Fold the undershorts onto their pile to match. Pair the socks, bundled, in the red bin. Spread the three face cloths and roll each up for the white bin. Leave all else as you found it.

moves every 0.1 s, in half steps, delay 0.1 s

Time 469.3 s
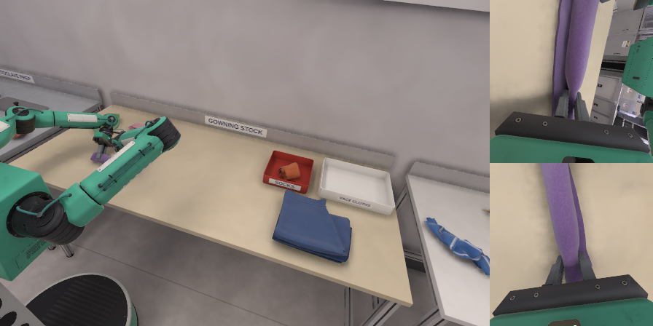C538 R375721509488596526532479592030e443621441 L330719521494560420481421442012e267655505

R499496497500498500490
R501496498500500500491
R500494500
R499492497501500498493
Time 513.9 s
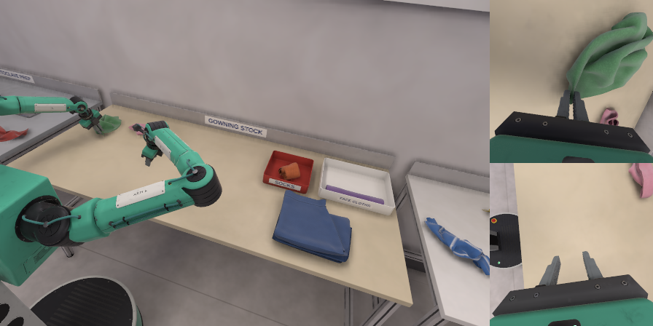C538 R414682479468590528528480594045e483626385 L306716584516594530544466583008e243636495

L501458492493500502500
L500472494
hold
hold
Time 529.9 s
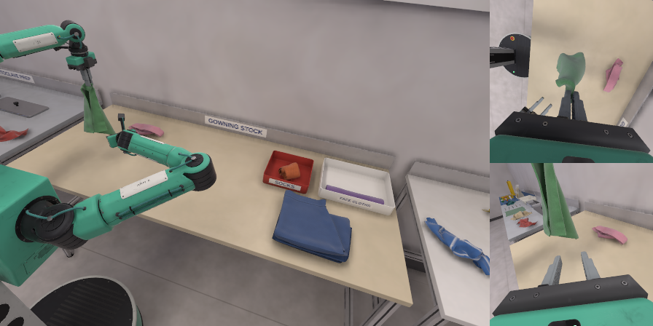C538 R372665502444537574579498561039e478634408 L342621532500600500517500599004e274582469

R482492504504504508500 L496500505500470500500
R493496502 L498498499
L500496496500498500500
hold
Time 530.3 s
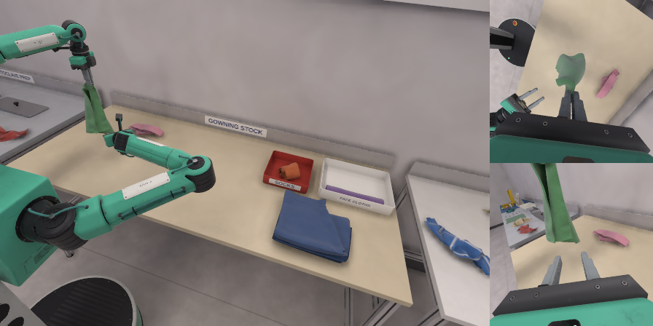C538 R369665503444534576581500559039e477637410 L342621533500600500504500600004e275582469

L496500499
L496500499
hold
hold
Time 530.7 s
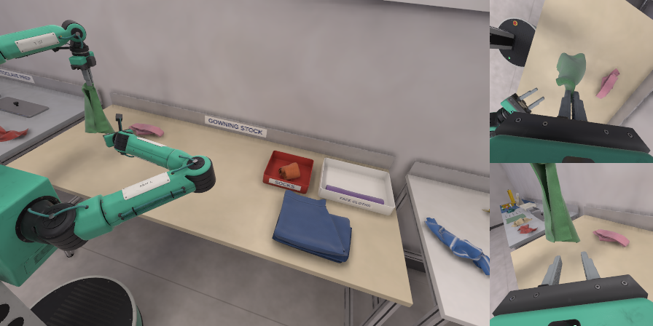C538 R370665503444534576581500559039e477638410 L342621533500600500504500600004e275582469

hold
hold
hold
hold
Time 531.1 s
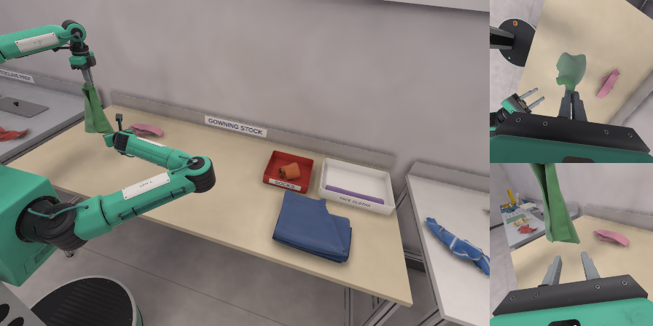C538 R370665502444534576581500559039e477638410 L342621533500600500504500600004e275582469

hold
hold
hold
hold
hold
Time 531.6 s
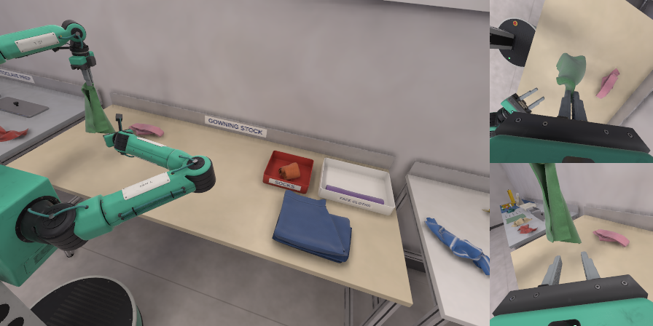C538 R370665502444534576581500559039e477638410 L342621533500600500504500600004e275582469

hold
hold
hold
hold
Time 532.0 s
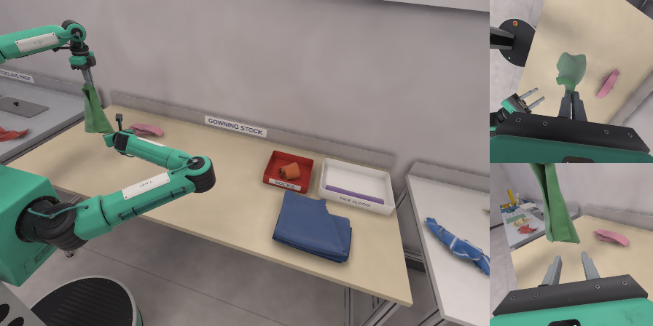C538 R370665502444534576581500559039e477638410 L342621533500600500504500600004e275582469

hold
hold
hold
hold
